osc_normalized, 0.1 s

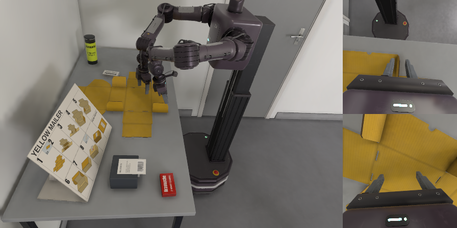R 492 -29 63, 0 0 -100, -47 89 0, 90. L 362 137 105, -34 0 -94, 0 100 0, 30. Base. Camera 498 1140 855, -13 -75 -64, -99 8 11

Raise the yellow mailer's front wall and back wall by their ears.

[0.000, 0.002, -0.058, 0.000, 0.000, -0.048, -0.64, 0.002, -0.002, -0.018, 0.000, 0.000, 0.000, 0.45, 0.000, 0.000, 0.000]
